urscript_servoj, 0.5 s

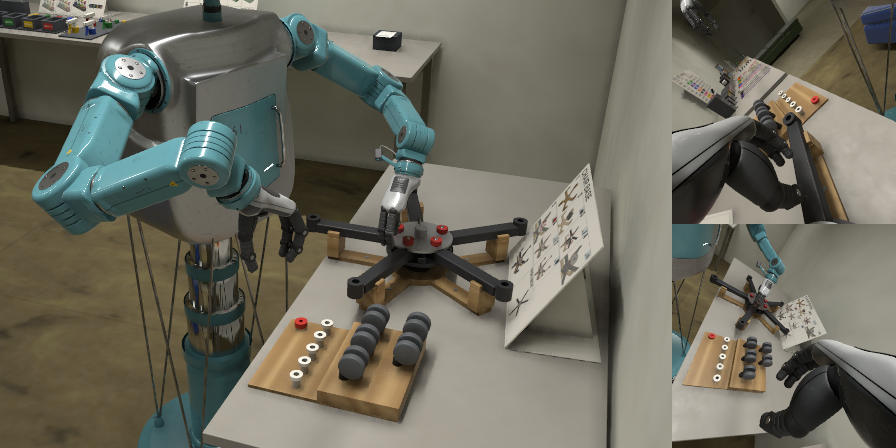R joints 61 57 -31 85 99 -96 -51, 473 -345 370, 0 0 -100, 26 97 0, 46, tips 15 16 125, 23 77 125, 6 77 126. L joints 29 57 -48 114 76 -56 -36, 365 199 142, 0 1 -100, -27 96 1, 37, tips 15 -21 124, 24 -72 125, 6 -73 125. Torso joints 388. Base. Camera 1126 -1109 941, -51 73 -46, 81 58 2
servoj([1.0669, 0.9865, -0.5441, 1.4860, 1.7352, -1.6783, -0.8971]) # right
rq_move(133) # right
set_thumb([0.015, 0.016, 0.125]) # right
set_index([0.023, 0.077, 0.125]) # right
set_middle([0.006, 0.077, 0.126]) # right
servoj([0.5122, 0.9982, -0.8344, 1.9919, 1.3351, -0.9729, -0.6303]) # left
rq_move(158) # left
set_thumb([0.015, -0.021, 0.124]) # left
set_index([0.024, -0.072, 0.125]) # left
set_middle([0.006, -0.073, 0.125]) # left
set_torso([0.388])
set_base([0.000, 0.000, 0.0000])

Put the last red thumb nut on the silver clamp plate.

servoj([1.0662, 0.9871, -0.5435, 1.4869, 1.7360, -1.6777, -0.8970]) # right
servoj([0.5072, 0.6244, -1.0062, 2.0636, 0.8284, -1.0916, -0.2075]) # left
set_index([0.024, -0.073, 0.126]) # left
set_base([0.000, 0.000, 0.0001])
